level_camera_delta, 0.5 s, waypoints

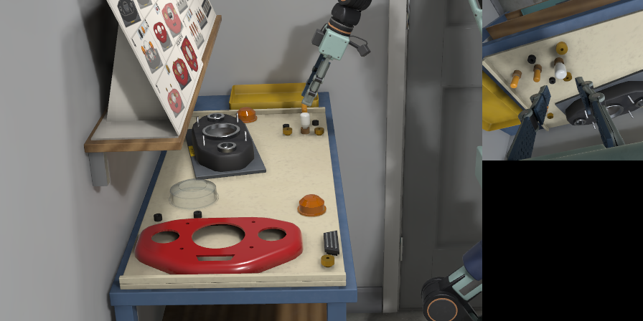R 142 687 2001, -42 91 2, -6 0 -100, 51. Base. Camera 809, -2 40 92, 100 5 0

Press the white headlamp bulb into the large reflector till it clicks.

R494525500500500500499
